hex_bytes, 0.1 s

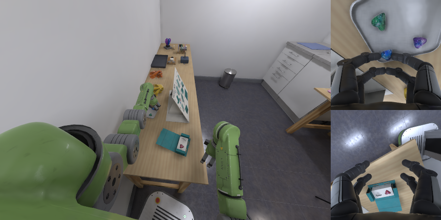R 245 639 233, 0 100 0, -57 0 -82, 72, tips 18 -44 146, 18 44 146, -18 44 147, -18 -44 147. L -93 711 684, 15 97 20, -81 0 59, 18, tips 18 17 131, 18 -17 130, -18 -6 130, -18 7 130. Base. Head 24 47. Camera 736, 0 74 68, 100 0 0

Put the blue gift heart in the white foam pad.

8008008008008008006CF8008008008008008008008008008008008008147DC77F7F87F97ADFA2800800800800800800800800800800800800800800800800800
